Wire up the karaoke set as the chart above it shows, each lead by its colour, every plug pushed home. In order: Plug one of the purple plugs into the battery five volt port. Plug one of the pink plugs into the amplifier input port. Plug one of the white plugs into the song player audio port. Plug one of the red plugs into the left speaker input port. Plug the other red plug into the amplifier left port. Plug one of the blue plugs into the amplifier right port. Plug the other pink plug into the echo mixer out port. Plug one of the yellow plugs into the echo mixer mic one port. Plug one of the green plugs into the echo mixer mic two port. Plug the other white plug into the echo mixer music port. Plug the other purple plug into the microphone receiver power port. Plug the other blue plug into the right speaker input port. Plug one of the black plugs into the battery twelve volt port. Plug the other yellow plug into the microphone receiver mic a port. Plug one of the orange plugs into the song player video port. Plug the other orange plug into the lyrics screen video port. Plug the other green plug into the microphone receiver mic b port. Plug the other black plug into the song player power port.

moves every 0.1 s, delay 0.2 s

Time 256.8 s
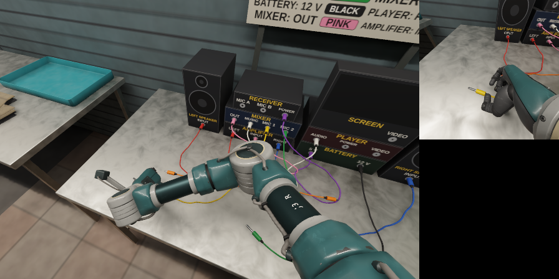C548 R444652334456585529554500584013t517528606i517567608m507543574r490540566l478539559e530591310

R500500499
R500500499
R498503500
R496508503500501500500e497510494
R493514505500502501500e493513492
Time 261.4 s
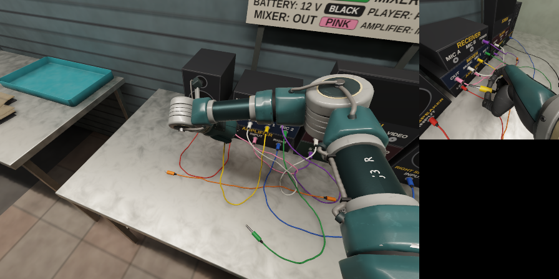C548 R521616369509586551598501481003t518533607i520556609m507545562r490543556l478542551e562553317

R510503523500508500500t500504496i501491494
R505503516501505500500t500506496i501489494
R501501508t500507495i501488492
Rt500503497i499491495
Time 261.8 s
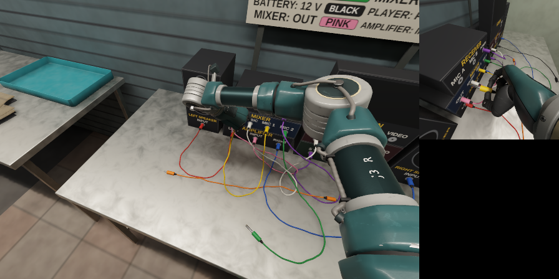C548 R529616380517586548594500466003t519533607i521556608m507545562r490543556l478542550e559555318

Re488476501
hold
R499497499t500504497
R500501498t500503497
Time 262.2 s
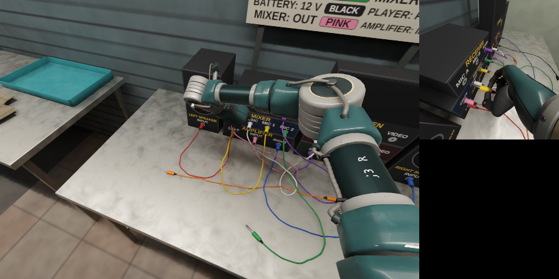C548 R529616382518585549594500465003t519533607i520556608m507545562r490543556l478542550e555548318

hold
hold
hold
R500501501500502500500
